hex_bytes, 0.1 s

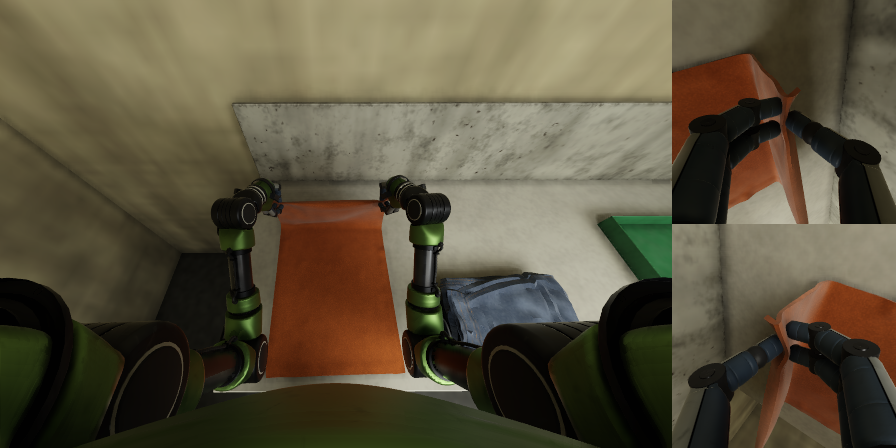R 156 587 466, -15 89 43, 30 46 -84, 1, tips 0 -8 143, 12 10 145, -12 9 144. L -190 588 457, 11 89 44, 22 -46 86, 1, tips 0 9 143, 12 -9 144, -12 -9 144. Base. Head 0 57. Camera 772, 0 84 54, 100 0 0

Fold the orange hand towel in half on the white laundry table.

7E882577D84B80D7FAFFF80080D7FC8008008008008008007E37DA77A7B68017FFFF6800800800800800800800800800800800800800800
